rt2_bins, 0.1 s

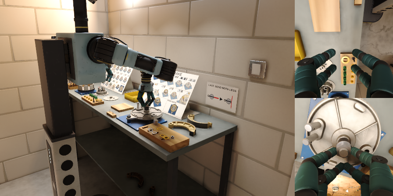R 396 -36 104, -8 -4 -100, 47 -88 0, 21, tips 18 -18 131, 19 18 131, -19 5 130, -19 -5 130. L 303 335 200, 0 0 -100, -100 -3 0, 32, tips 19 24 131, 19 -24 131, -19 -24 131, -19 23 131. Base. Camera -319 -1090 527, 55 79 -29, 82 -57 0

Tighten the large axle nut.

0 128 129 128 128 128 113 242 128 128 128 128 128 128 128 128 128 128 128 128 128 128 128 128 128 128 183 128 128 128 128 128 128 128 128 128 128 128 128 128 128 128
